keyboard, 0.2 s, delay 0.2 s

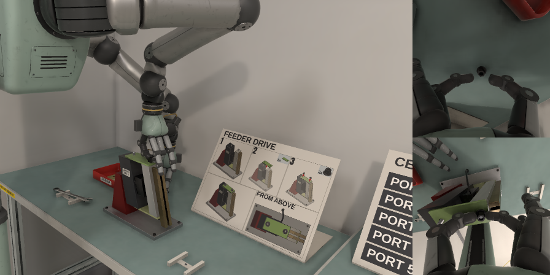R -142 391 1060, 0 100 0, 66 0 -75, 14, tips 0 -17 129, 23 79 144, 0 15 131, -23 81 144. L -118 575 1294, 0 100 -2, 16 2 99, 24, tips 0 22 129, 23 -102 129, 0 -20 131, -23 -102 129. Base. Camera 598, 2 28 96, 100 -6 0

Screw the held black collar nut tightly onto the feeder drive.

R> f1 s1 e22 x14 L> x1
